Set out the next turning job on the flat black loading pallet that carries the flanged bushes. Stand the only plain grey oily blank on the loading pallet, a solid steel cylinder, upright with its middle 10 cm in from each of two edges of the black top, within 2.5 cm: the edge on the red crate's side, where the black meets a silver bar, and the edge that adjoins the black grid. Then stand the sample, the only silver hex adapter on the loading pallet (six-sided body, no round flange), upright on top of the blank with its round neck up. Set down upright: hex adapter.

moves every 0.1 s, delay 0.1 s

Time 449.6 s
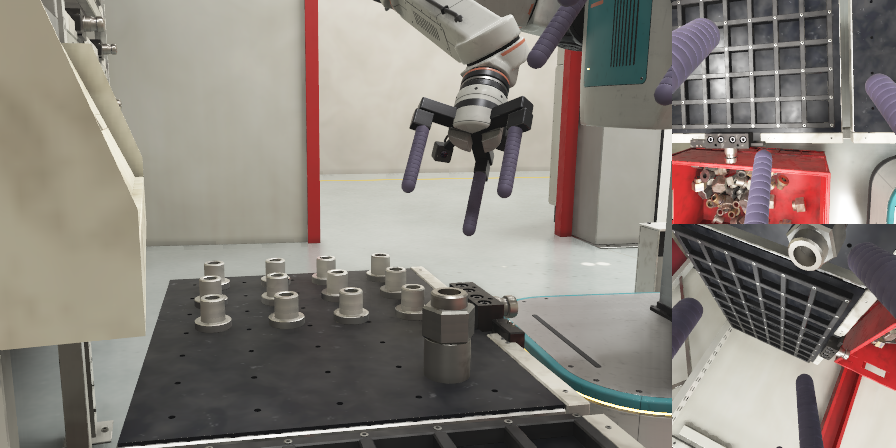C509 R537529442472577443534563570116e530438564 L548490379444580480470502595116e665489373

hold
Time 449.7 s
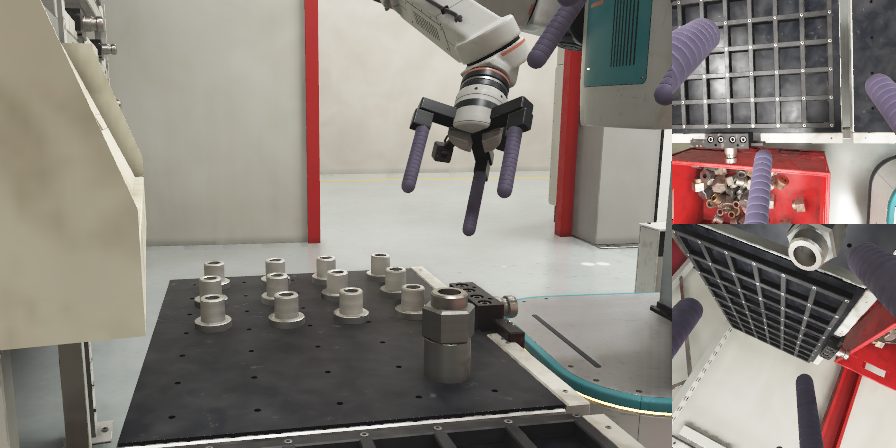C509 R537529442472577443534563570116e530438564 L548490379444580480470502595116e665489373

done
